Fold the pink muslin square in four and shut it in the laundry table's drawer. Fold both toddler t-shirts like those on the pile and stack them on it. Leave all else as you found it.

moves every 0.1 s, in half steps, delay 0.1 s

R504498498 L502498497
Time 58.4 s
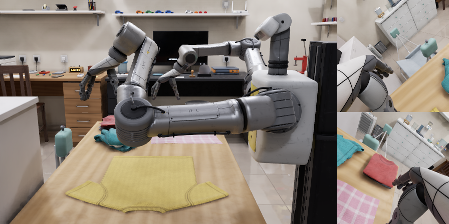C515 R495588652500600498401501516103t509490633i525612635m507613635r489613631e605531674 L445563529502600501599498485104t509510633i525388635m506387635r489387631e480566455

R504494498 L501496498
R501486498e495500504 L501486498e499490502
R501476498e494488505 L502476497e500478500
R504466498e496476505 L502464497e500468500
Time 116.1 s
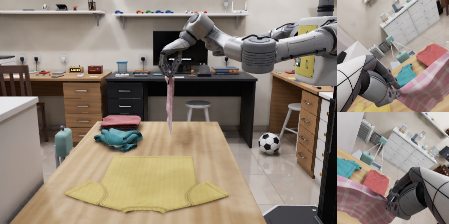C515 R500551645497600499401497516000t518545633i524560635m507561635r489555631e575528713 L504550586496600501600504499000t518455633i525442635m506442634r488446631e573526510

Rt501511496 Lt500492497
Rt501511496 Lt500492497
R502498497t501511496 Lt500492497
Rt501511496 Lt500492497
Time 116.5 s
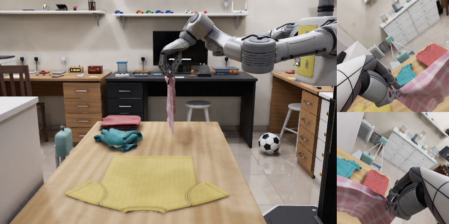C515 R500551645497600499401497516000t518545633i524560635m507561635r489555631e575528713 L504550586496600501600504499000t518455633i525442635m506442634r488446631e573526510

R503498500t501511496 Lt500492497
Rt501511496 Lt500492497
Rt501511496 Lt500492497
Rt501511496 Lt500492497
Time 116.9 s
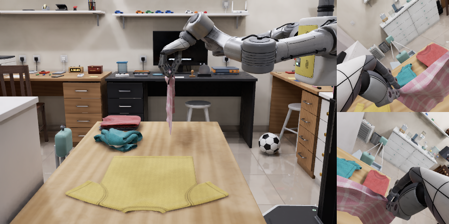C515 R500551644497600499401497516000t518545633i524560635m507561635r489555631e575528713 L504550586496600501600504499000t518455633i525442635m506442634r488446631e573526510

Rt501511496 Lt500492497
Rt501511496 Lt500492497
Rt501511496 Lt500492497
R500508500500498500500t501511496e500500500 L501500498t500492497
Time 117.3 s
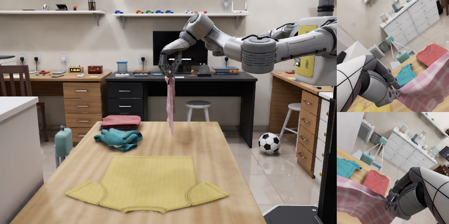C515 R500551644497600499401497516000t518545633i524560635m507561635r489555631e575528713 L504550586496600501600504499000t518455633i525442635m506442634r488446631e573526510

R494522501500496500500t501511496 L498504499t500492497
R492534501500494500500t501511496 L497510500t500492497e499498502
R493542499500492500500t501511496 L497512500t500492497e499500502
R496542499500494500500t501511496 L497512500t500492497
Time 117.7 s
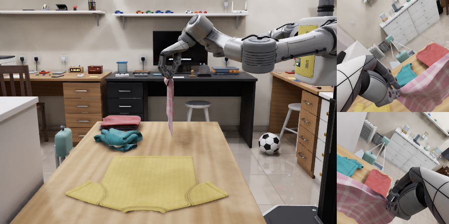C515 R499557644497600499401497512000t518545633i524560635m507561635r489555631e575529713 L503552586496600501600504499000t518455633i525442635m506442634r488446631e573526510

R497540500499494502500t501511496 L502514501t500492497
R503536500t501511496 L507518501t500492497
R513532500t501511496 L516522499t500492497
R524530498t501511496 L526526500t500492497
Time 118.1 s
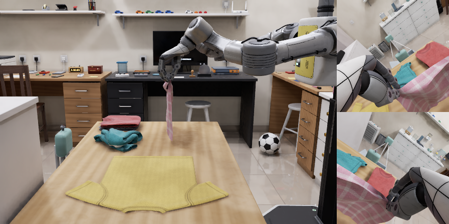C515 R498565644497600498400497509000t518545633i524560635m507561635r489555631e577535714 L504556586496600501600504499000t518455633i525442635m506442634r488446631e574528510

R533528500t501511496 L536530500t500492497
R540528501t501511496 L540534501t500492497
R543528500t501511496e513516513 L540532501t500492497
R543530500t501511496 L540534501t500492497
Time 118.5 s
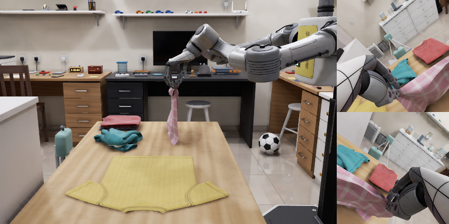C515 R505572644496600498400496509000t518545633i524560635m507561635r489555631e580540717 L511563586496600501600504499000t518455633i525442635m506442634r488446631e576533507

R543532500t501511496 L538536500t500492497
R543536500t501511496 L540536498t500492497
R540536501t501511496 L541534499t500492497
R542536502t501511496 L543534500t500492497
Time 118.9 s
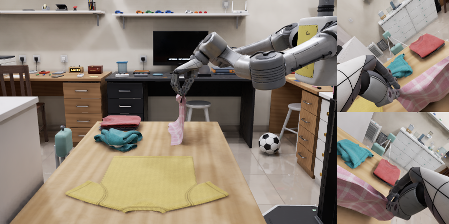C515 R514579644496600498400496509000t518545633i524560635m507561635r489555631e583544720 L519570585496600502600505499000t518455633i525442635m506442634r488446631e580538504

R542534502t501511496 L543536500t500492497
R541536499t501511496 L543536500t500492497
R541538499t501511496 L541536499t500492497
R542538498t501511496 L543536500t500492497e515520491
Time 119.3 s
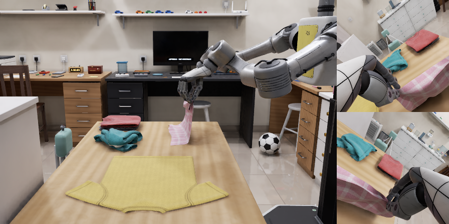C515 R522587644496600498400497509000t518545633i524560635m507561635r489555631e587550722 L527578586496600502600504499000t518455633i525442635m506442634r488446631e583544502

R544536499t501511496e517522508 L543536500t500492497
R544536499t501511496e516520505 L541536499t500492497
R541534499t501511496 L538534500t500492497
R540534498500500497500t501511496 L536532500t500492497
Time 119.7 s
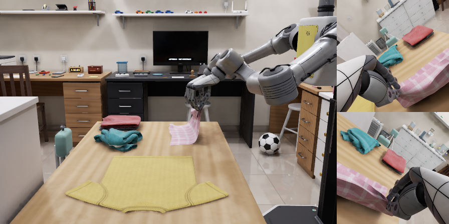C515 R531595644496600498400496509000t518545633i524560635m507561635r489555631e592556724 L536586585496600501600504499000t518455633i525442635m506442634r488446631e587549500

R540532498t501511496 L536532500t500492497
R534530499t501511496 L533530500500500497500t500492497
R528528499t501511496 L524526501t500492497
R514526501t501511496 L512526501t500492497
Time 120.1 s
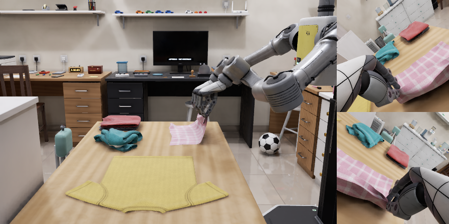C515 R538602644497600498400497509000t518545633i524560635m507561635r489555631e596561725 L542593585497600501600503499000t518455633i525442635m506442634r488446631e591554499

R502522501t501511496 L500524500t500492497
R492518501t501511496 L493524499t500492497
R490516500t501511496 L488522499t500492497
R490516500t501511496 L483522499t500492497
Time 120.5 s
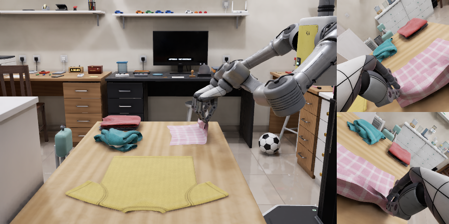C515 R538607644498600498400498509000t518545633i524560635m507561635r489555631e598564725 L542599585497600501600503499000t518455633i525442635m506442634r488446631e592557500

R487516500t501511496e495498496 L479522501t500492497
R483514499t501511496 L474524500t500492497
R480514500t501511496 L470524499t500492497e495502506
R483514499t501511496 L467524500t500492497e494500508
